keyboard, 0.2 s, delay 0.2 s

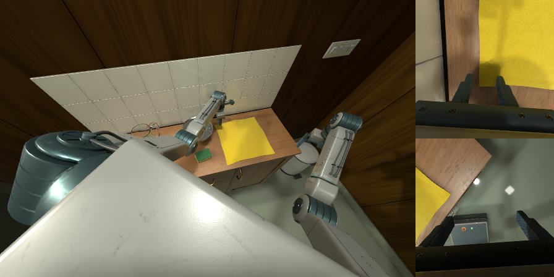R 521 613 341, 0 100 0, 85 0 -52, 110. L 79 741 644, 7 100 1, 22 0 -98, 40. Camera 1594, 0 83 56, 100 0 0

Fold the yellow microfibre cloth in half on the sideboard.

L> f4
